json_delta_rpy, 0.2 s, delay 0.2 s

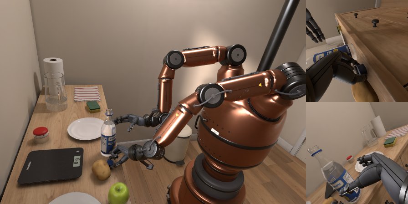R 621 -82 121, 86 50 -13, 50 -86 0, 81, tips 13 -10 103, 18 89 104, 3 90 105, -11 90 102. L 684 39 15, 76 7 -64, -10 99 -1, 16, tips 13 -20 105, 13 -59 106, 5 -37 62, -8 -34 56. Camera 789 641 650, -35 -81 -46, -94 32 13

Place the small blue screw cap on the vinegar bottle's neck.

{"left": {"position": {"x": -0.9, "y": 3.5, "z": 27.5}, "grip": 0.00, "thumb": {"thumb_x": 1.2, "thumb_y": -0.1, "thumb_z": 0.1}, "index": {"index_x": 0.2, "index_y": 1.6, "index_z": -0.2}, "middle": {"middle_x": 0.0, "middle_y": -0.1, "middle_z": -2.4}, "ring": {"ring_x": 0.0, "ring_y": -0.1, "ring_z": -1.4}}}
